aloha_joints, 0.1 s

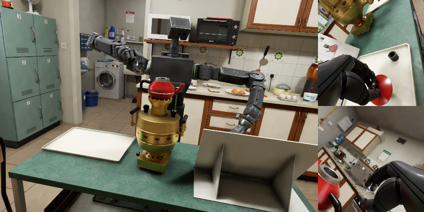R joints 135 55 -125 116 33 -12 82, 563 -101 444, 53 44 -72, 55 47 69, 22, tips 12 22 104, 20 57 105, 5 57 105, -8 34 55, -18 32 50. L joints 96 94 -126 110 114 -36 -59, 375 378 68, 0 0 -100, -59 80 0, 9, tips 13 -29 104, 20 -50 105, 5 -50 105, -8 -34 48, -18 -34 44. Torso joints 704. Base. Camera 1371 96 532, -95 -12 -29, -15 99 8
[1.668, 1.639, -2.191, 1.918, 1.986, -0.620, -1.028, 0.11, 0.013, -0.029, 0.104, 0.020, -0.050, 0.105, 0.005, -0.050, 0.105, -0.008, -0.034, 0.048, -0.018, -0.034, 0.044, 2.350, 0.953, -2.184, 2.022, 0.579, -0.209, 1.423, 0.27, 0.012, 0.022, 0.104, 0.020, 0.057, 0.105, 0.005, 0.057, 0.105, -0.008, 0.034, 0.055, -0.018, 0.032, 0.050, 0.704, 0.000, 0.000, 0.000]

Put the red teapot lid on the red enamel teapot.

[1.679, 1.653, -2.166, 1.931, 1.970, -0.653, -1.003, 0.00, 0.013, -0.037, 0.101, 0.019, -0.046, 0.103, 0.005, -0.046, 0.103, -0.008, -0.035, 0.048, -0.018, -0.034, 0.043, 2.350, 0.954, -2.184, 2.023, 0.579, -0.209, 1.423, 0.27, 0.012, 0.022, 0.104, 0.020, 0.057, 0.105, 0.005, 0.057, 0.105, -0.008, 0.034, 0.054, -0.018, 0.033, 0.050, 0.704, 0.000, 0.000, 0.000]
